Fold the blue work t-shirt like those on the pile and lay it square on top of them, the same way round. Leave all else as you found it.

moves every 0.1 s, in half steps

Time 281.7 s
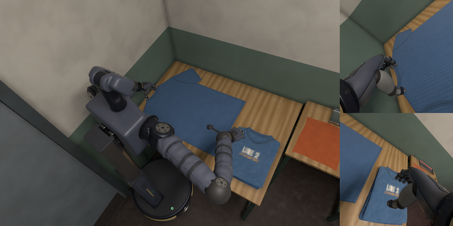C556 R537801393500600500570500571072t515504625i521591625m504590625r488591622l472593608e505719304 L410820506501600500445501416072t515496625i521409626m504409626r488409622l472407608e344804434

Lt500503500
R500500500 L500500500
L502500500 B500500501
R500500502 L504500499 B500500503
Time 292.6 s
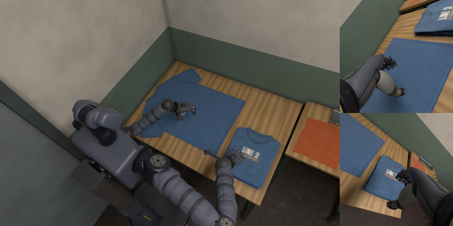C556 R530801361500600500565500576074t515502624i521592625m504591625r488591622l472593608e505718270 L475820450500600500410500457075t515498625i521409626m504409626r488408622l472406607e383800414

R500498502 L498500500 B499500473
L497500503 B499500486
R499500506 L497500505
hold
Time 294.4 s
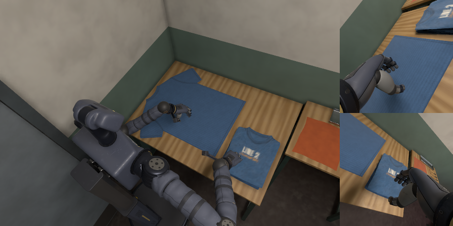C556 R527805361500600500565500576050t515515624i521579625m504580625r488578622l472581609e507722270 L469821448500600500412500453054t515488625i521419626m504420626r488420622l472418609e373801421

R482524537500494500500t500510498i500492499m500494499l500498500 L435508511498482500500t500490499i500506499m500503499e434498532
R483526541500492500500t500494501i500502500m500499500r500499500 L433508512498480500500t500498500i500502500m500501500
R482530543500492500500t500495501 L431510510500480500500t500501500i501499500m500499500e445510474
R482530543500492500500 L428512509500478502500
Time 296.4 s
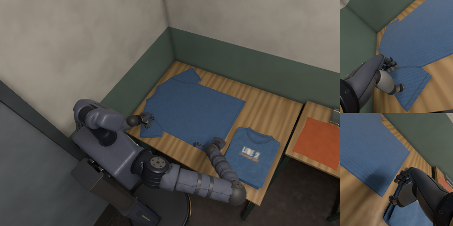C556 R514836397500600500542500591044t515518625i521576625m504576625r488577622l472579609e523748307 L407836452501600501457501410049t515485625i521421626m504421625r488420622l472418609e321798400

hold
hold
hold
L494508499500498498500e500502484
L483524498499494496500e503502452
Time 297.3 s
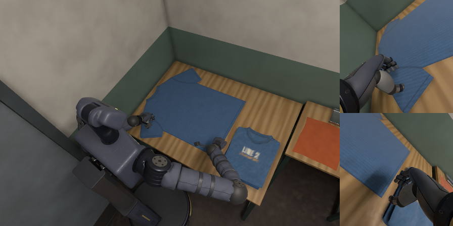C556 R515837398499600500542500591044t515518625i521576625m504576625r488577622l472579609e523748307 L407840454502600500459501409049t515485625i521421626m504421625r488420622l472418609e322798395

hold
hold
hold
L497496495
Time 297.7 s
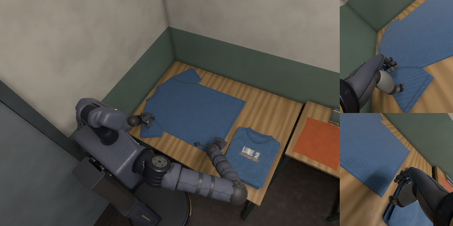C556 R515837398500600500542500591044t515518625i521576625m504576625r488577622l472579609e523748307 L407839454502600500459501409049t515485625i521421626m504421625r488420622l472418609e322798395

L504494499
L509494502
R498498499 L512500505
R502500500
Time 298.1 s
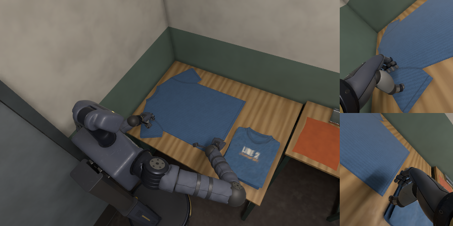C556 R514836397500600501541499591044t515518625i521576625m504576625r488577622l472579609e523748307 L408839454502600501459501409049t515485625i521421626m504421625r488420622l472418609e325800396

R504502499
L502498500
hold
L498500499 B500500499
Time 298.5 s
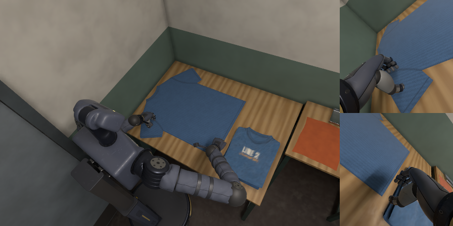C556 R514837396500600500542500591044t515518625i521576625m504576625r488577622l472579609e523748306 L409839455502600500459501409049t515485625i521421626m504421625r488420622l472418609e326800396

B500500492
B501500482
B502500469
B502500459
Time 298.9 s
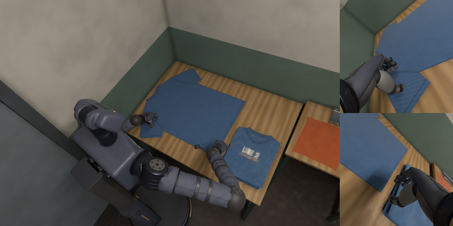C556 R517837391500600500546500589044t515518625i521576625m504576625r488577622l472579609e521748300 L414839454502600500455501411049t515485625i521421626m504421625r488420622l472418609e328800400

R501500498 L502500500 B502500449
L502500500 B503500441
R500500498500502500500 B503500434
L502500500 B504500428
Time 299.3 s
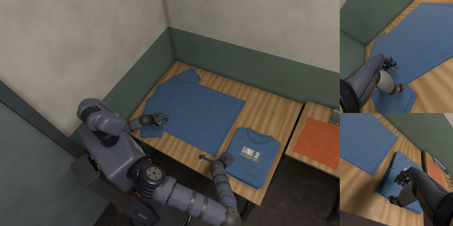C556 R523837369500600500561500579044t515518625i521576625m504576625r488577622l472579609e512748280 L433839449502600500440501420049t515485625i521421626m504421625r488420622l472418609e339800410

R500500498 B504500424
B504500421
B504500419
L500498498 B504500419
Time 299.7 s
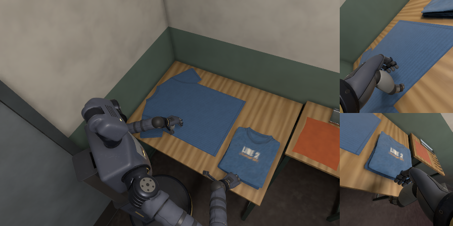C556 R526837339500600500578500563044t515518625i521576625m504576625r488577622l472579609e494748255 L457839438502600499423501436049t515485625i521421626m504421625r488420622l472418609e357800422

B504500422
B504500426
B504500430
B503500437
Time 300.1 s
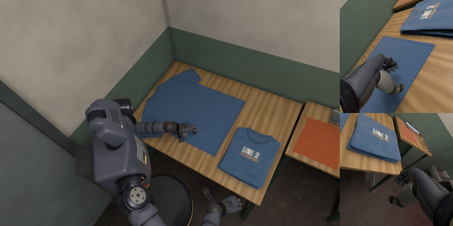C556 R522837311500600500590500544044t515518625i521576625m504576625r488577622l472579609e472748235 L477839422502600499411501455049t515485625i521421626m504421625r488420622l472418609e375800429

L498500500 B503500445
B502500454
R500500502 L499500502 B502500464
B501500475
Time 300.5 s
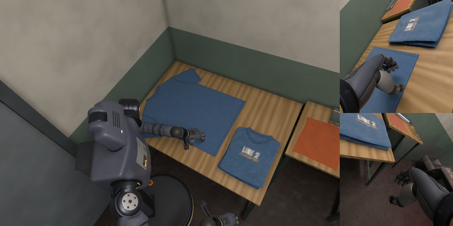C556 R516837293500600500595500531044t515518625i521576625m504576625r488577622l472579609e456748226 L487839410502600499405501468049t515485625i521421626m504421625r488420622l472418609e387800431

R501498504 B501500486
R501498504500498500500 L499500504 B504500495
B515500500
B530500501
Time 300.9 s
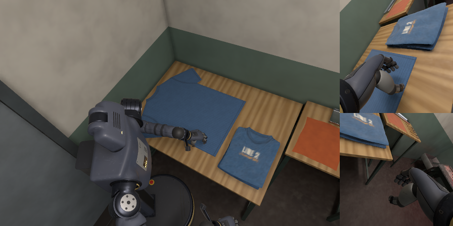C556 R516836291501600500596499529044t515518625i521576625m504576625r488577622l472579609e456748225 L490838408502600499405502470049t515485625i521421626m504421625r488420622l472418609e392800432

L508504500 B543500500
B551500500
B552500500
B545500500
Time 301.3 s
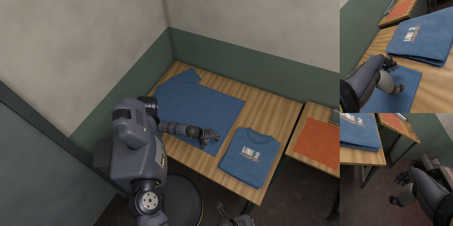C556 R538837292500600500596500529044t515518625i521576625m504576625r488577622l472579609e476748226 L512839409502600499405501470049t515485625i521421626m504421625r488420622l472418609e412800432

B532500499
B516500500
B504500504
B499500512
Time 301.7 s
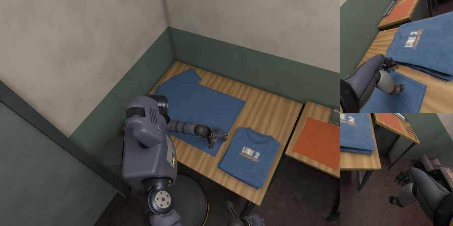C556 R547837292500600500596500529044t515518625i521576625m504576625r488577622l472579609e485748226 L521839409501600499405501470049t515485625i521421626m504421625r488420622l472418609e421800433

B499500523
R503502503 B500500534
L503502503 B501500544
B501500552
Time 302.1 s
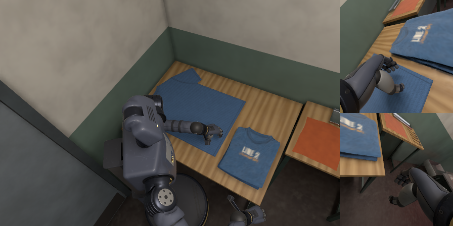C556 R551837303500600501592500538044t515518625i521576625m504576625r488577622l472579609e496748232 L514839418502600499408501461049t515485625i521421626m504421625r488420622l472418609e413800432

R500498502 B500500559
B500500566
B500500572
R500500502 B501500576
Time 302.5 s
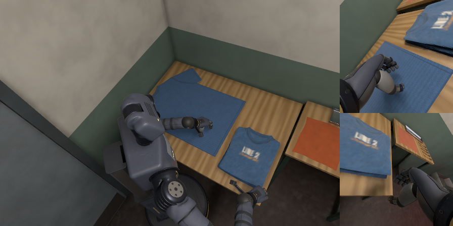C556 R558836328500600501583500555044t515518625i521576625m504576625r488577622l472579609e518748247 L499839433502600499417501444049t515485625i521421626m504421625r488420622l472418609e398800428

B501500579
B501500581
L498500500 B500500582
B500500581
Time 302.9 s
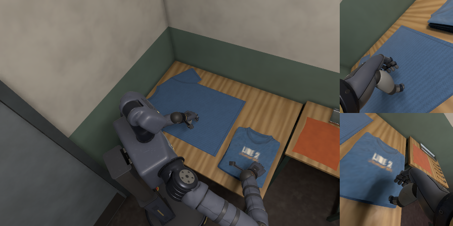C556 R561837360500600500568500573044t515518625i521576625m504576625r488577622l472579609e540748272 L479839448502600500432501426049t515485625i521421626m504421625r488420622l472418609e381800418

B501500579
B501500575
B501500570
B500500564
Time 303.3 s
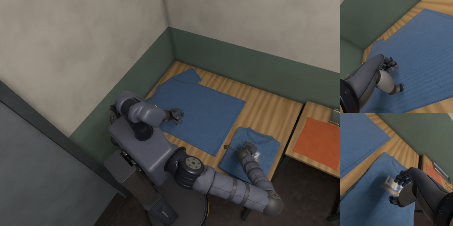C556 R555837390500600500550500587044t515518625i521576625m504576625r488577622l472579609e555748299 L456839457502600500451501413049t515485625i521421626m504421625r488420622l472418609e367800406

B500500558
B500500550
B501500541
R501500498 L502500500 B501500531
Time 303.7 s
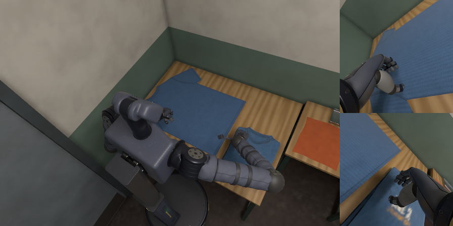C556 R548836409500600500536500593044t515518625i521576625m504576625r488577622l472579609e562748319 L439839460502600501465501406049t515485625i521421626m504421625r488420622l472418609e360799397

B500500521
B500500511
R499500496 L502498500
hold
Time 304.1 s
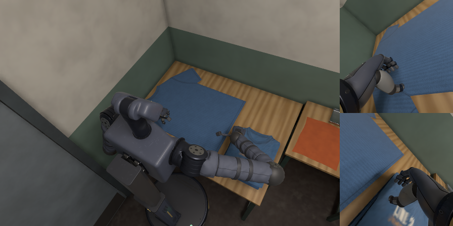C556 R546837414500600500532500595044t515518625i521576625m504576625r488577622l472579609e563748325 L435839461502600501469501405049t515485625i521421626m504421625r488420622l472418609e358800394

hold
hold
hold
hold
hold
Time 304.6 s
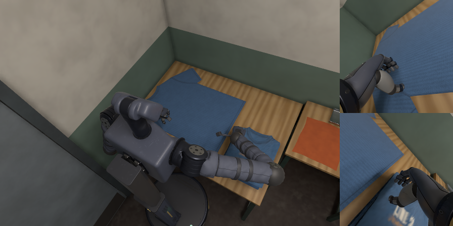C556 R546837413500600500532500595044t515518625i521576625m504576625r488577622l472579609e563748325 L435839461502600501468501405049t515485625i521421626m504421625r488420622l472418609e358800394

L493504497
L480514492498502499500e489494478
L460524487493502497500e481488455
L440532479493502497500e473478439
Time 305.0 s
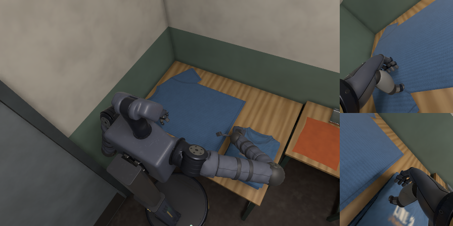C556 R546837413500600500532500595044t515518625i521576625m504576625r488577622l472579609e563748325 L431842459503600498468499405049t515485625i521421626m504421625r488420622l472418609e356798389

L420536474496502499500e464468424
L403536472498502499500e462460417
L391530474500500500500e462452417
L387522475503498503500e465448422
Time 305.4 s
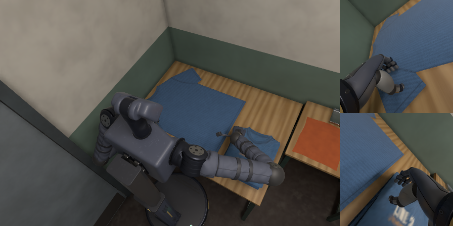C556 R546837413500600500532500595044t515518625i521576625m504576625r488577622l472579609e563748325 L412849453504600496466498406049t515485625i521421626m504421625r488420622l472418609e348790373

L394512478505498505500e472448433
L411506482505498505500e479456447
L440502488505498505500e488470466
L470500495e494486483
